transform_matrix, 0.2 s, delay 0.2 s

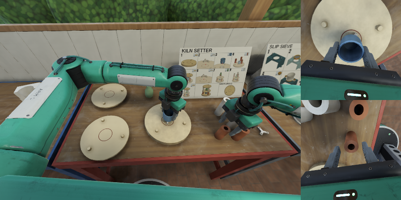R 398 -314 912, 0 0 -100, -95 -32 0, 54. L 461 -68 903, 1 1 -100, -74 -67 -1, 57. Base. Camera 135 3 1342, 68 4 -73, 6 -100 0
right matrix: 0.323 -0.946 -0.001 0.398 -0.946 -0.323 0.000 -0.314 -0.001 0.001 -1.000 0.912; gripper: 0.054
left matrix: 0.675 -0.738 0.005 0.461 -0.738 -0.675 0.007 -0.068 -0.001 -0.008 -1.000 0.903; gripper: 0.057
base: 0.000 0.000 0.000

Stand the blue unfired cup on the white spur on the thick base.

right matrix: 0.323 -0.946 -0.003 0.397 -0.946 -0.323 0.001 -0.315 -0.002 0.002 -1.000 0.882; gripper: 0.014
left matrix: 0.675 -0.738 0.004 0.459 -0.738 -0.674 0.006 -0.068 -0.002 -0.007 -1.000 0.896; gripper: 0.072
